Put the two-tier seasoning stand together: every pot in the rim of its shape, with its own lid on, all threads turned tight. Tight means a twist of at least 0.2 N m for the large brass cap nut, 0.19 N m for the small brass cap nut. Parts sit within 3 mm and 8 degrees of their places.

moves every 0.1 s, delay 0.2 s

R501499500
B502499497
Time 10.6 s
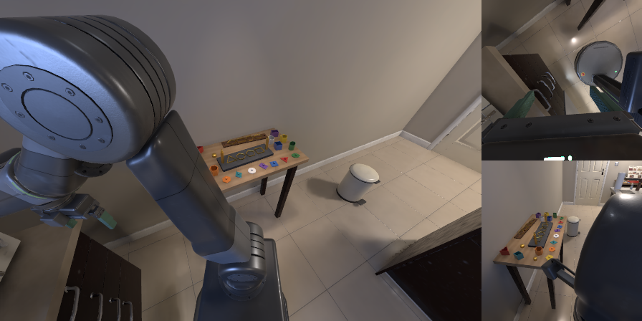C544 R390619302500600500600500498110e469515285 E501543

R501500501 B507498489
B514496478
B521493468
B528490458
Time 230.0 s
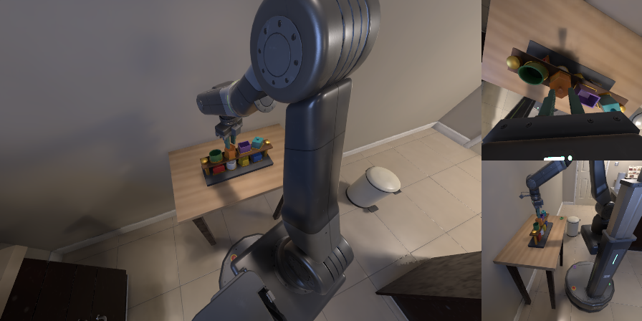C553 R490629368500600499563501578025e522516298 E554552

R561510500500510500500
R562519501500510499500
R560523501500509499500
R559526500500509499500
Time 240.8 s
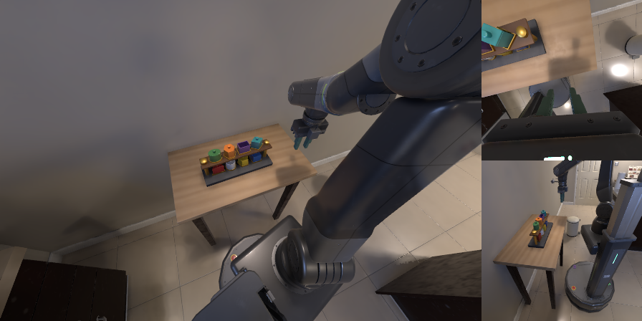C553 R559623358500600500598500521030e546509285 E554552

B500500459
B500500451
B500500443
B500500436
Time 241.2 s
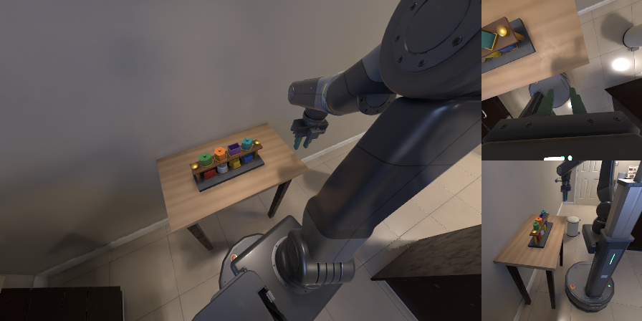C553 R559623358500600500598500521030e546509285 E554552

B500500430
B500500426
B500500422
B500500419
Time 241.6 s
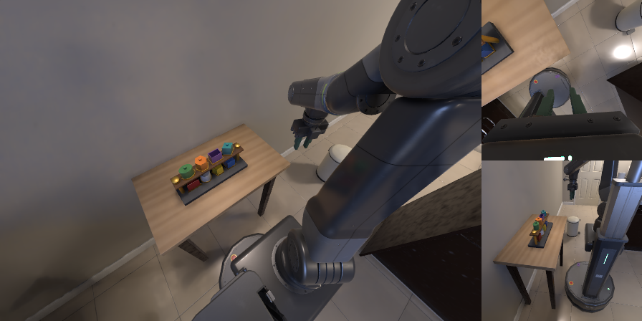C553 R559623358500600500598500521030e546509285 E554552

B500500418
B500500418
B500500418
B500500420
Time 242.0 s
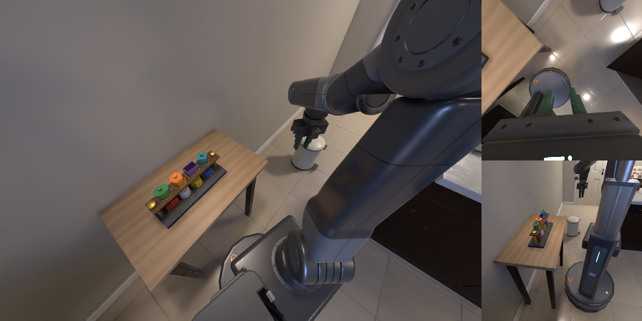C553 R559623358500600500598500521030e546509285 E554552

B500500424
B500500428
B500500433
B500500439
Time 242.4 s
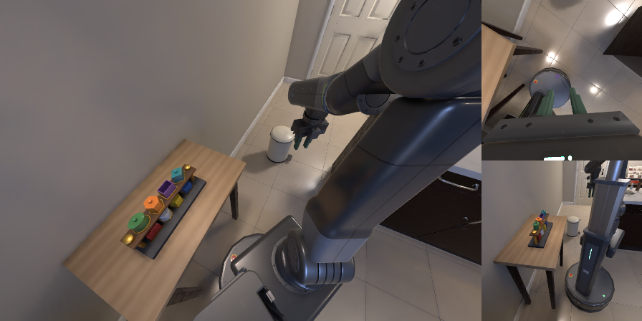C553 R559623358500600500598500521030e546509285 E554552

B500500446
B500500454
B500500463
B500500472
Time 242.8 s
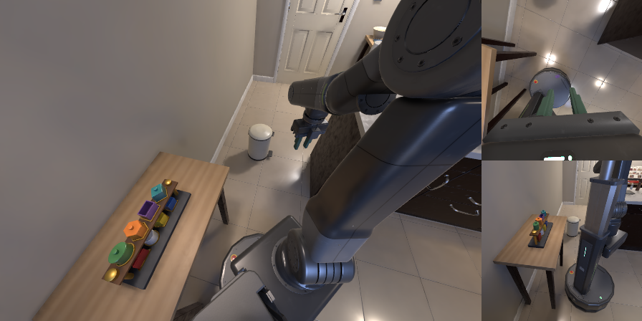C553 R559623358500600500598500521030e546509285 E554552

B500500481
B500500491
hold
hold
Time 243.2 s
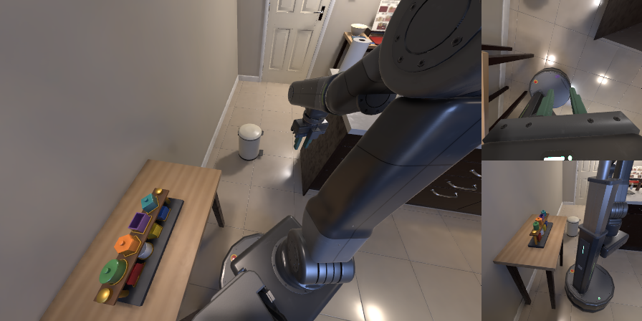C553 R559623358500600500598500521030e546509285 E554552

R500500499
R500504499e500504500
R501510499e500510500
R501515499e500517500
R501520499e500520500
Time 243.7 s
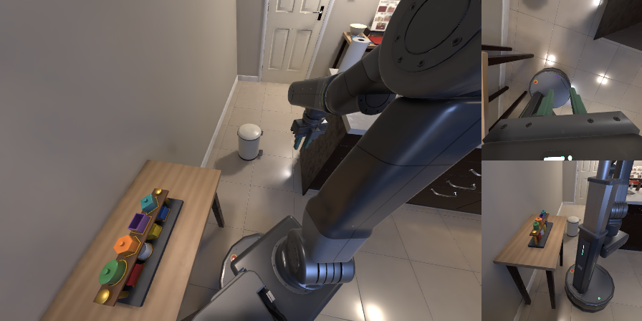C553 R559623358500600500598500521030e546510285 E554552

R500525499e500522503
R500525499e500522503
R500523500e500522502
R500521499e500521500
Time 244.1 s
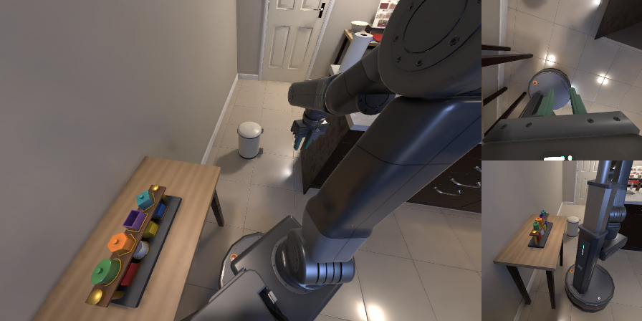C553 R559625358500600500598500521030e546511286 E554552

R500519499e500521499
R501519499e500521499
R501521500e500521500
R500521499e500521500
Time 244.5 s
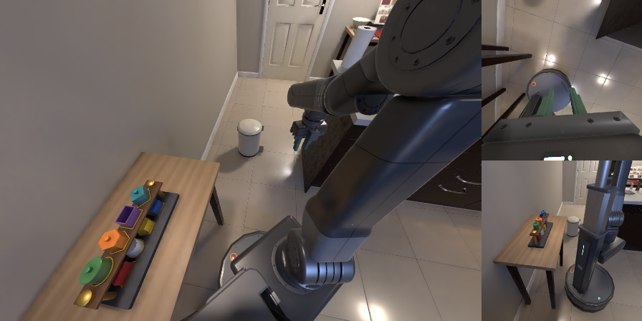C553 R559624358500600500598500521030e546511286 E554552

R500520499e500521500
R500521499e500521500
R501521499e500521501
R501519499e500520499
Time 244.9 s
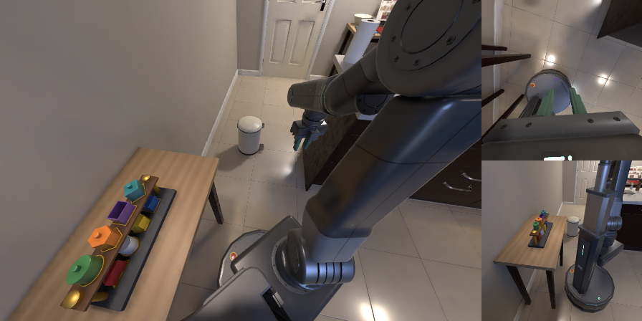C553 R559625358500600500598500521030e546511286 E554552

R500519499e500520500
R500519500e500520500
R500517500e500520498
R501512499e500518495
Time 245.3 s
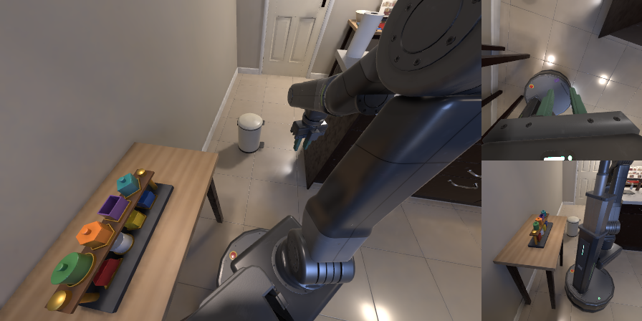C553 R559625358500600500598500521030e546511286 E554552

R500506499e500511496
hold
hold
R501500499
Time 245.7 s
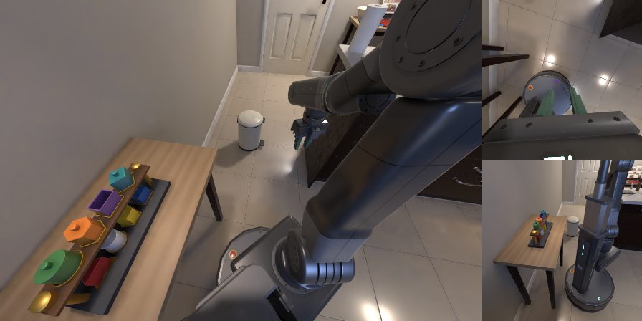C553 R559623358500600500598500521030e546509284 E554552

hold
hold
R499507500
R498517501500499500500
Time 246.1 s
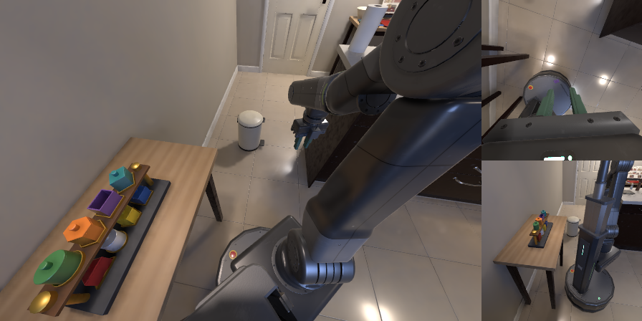C553 R559623358500600500598500521030e546509284 E554552

R499532501500498500500
R500545502
R501554502
R501558502
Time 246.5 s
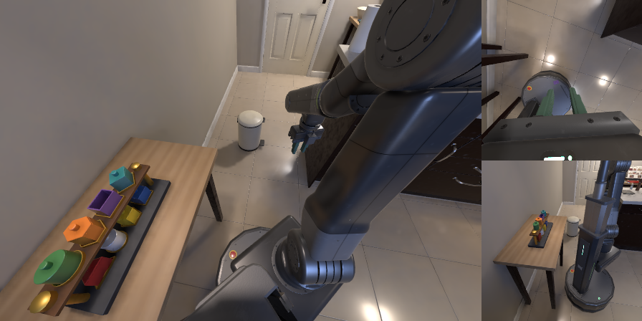C553 R559636359500600500597500522030e545512294 E554552

R501559501
R500559501
R500559501
R500559501
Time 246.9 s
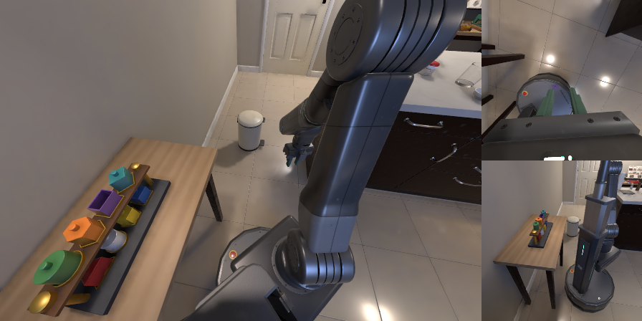C553 R559661359500600499597500522030e544522317 E554552

R501558500
R501558499
R500559498
R499559497
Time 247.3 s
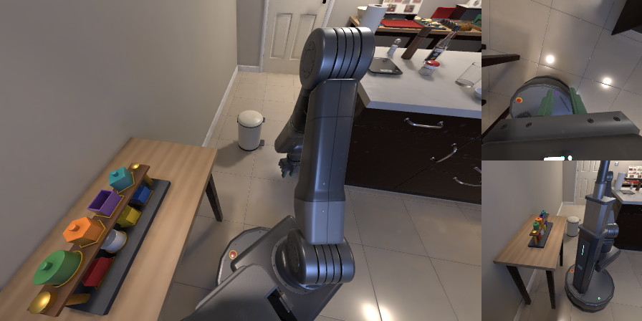C553 R559687360500600499597500522030e544539339 E554552

R499558496
R500558494
R499558491
R499558488
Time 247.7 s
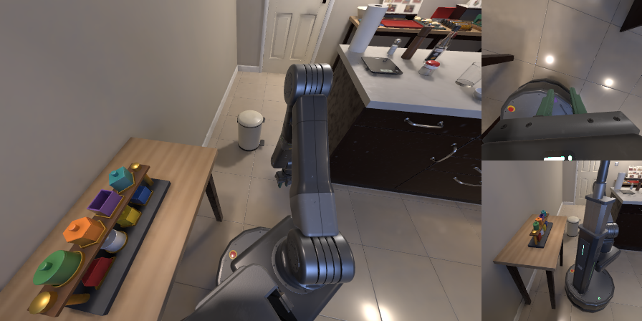C553 R559712358500600500597500522030e543563357 E554552

R498556484
R497555480
R496551472
R495546465
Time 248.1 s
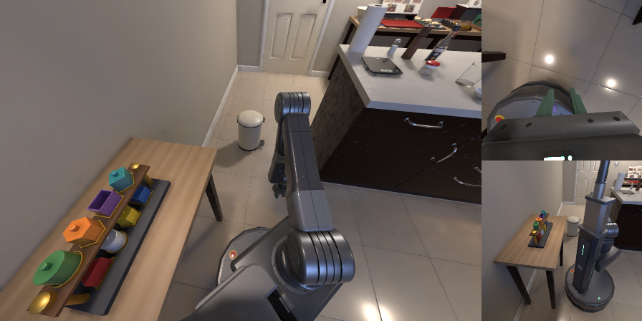C553 R558737352500600500597500522030e541589367 E554552

R494539457
R494532451
R493526447
R492521445
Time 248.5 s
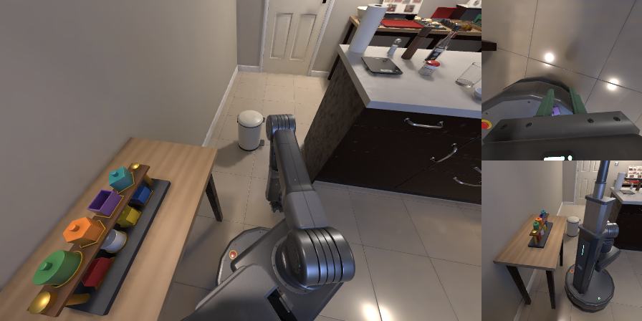C553 R556755334500600500597500522030e536613370 E554552

R493515449
R495511456
R496508467
R497505478
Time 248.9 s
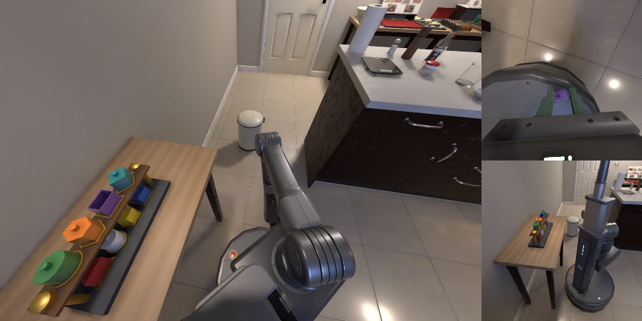C553 R553762313500600500597500522030e526633367 E554552

R498502488
hold
R500500499
hold
